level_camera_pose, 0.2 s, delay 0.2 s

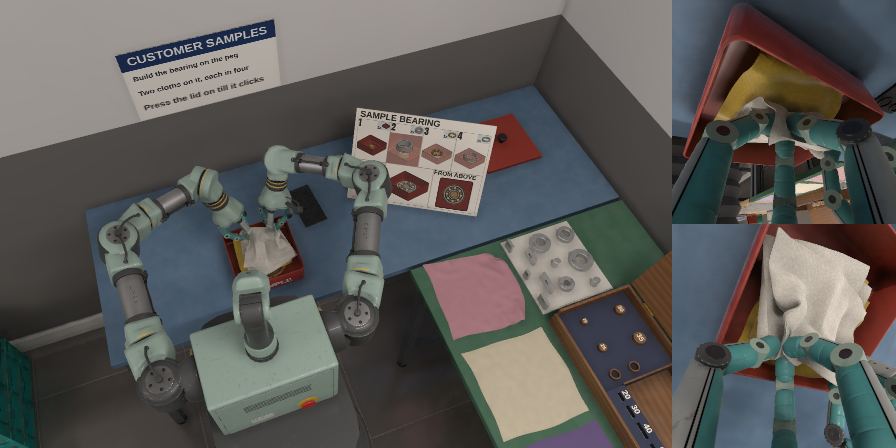R -181 1469 926, -14 94 -33, -93 -23 -29, 4, tips 0 -12 144, 8 2 142, -8 6 143. L -259 1468 897, 37 92 -12, 13 8 99, 2, tips 0 10 143, 7 -3 143, -9 -4 143. Base. Camera 1560, 0 84 54, 100 -1 0
R455867482486594467407477471004t500500500i500500500m500500500 L435867474537592488513508599002t500500500i500500500m500500500 B500500500

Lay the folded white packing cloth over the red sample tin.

R454870481487594467407477471000t500514493i483493489m518489488 L435870474537592488513508599000t500488493i485508489m517509488
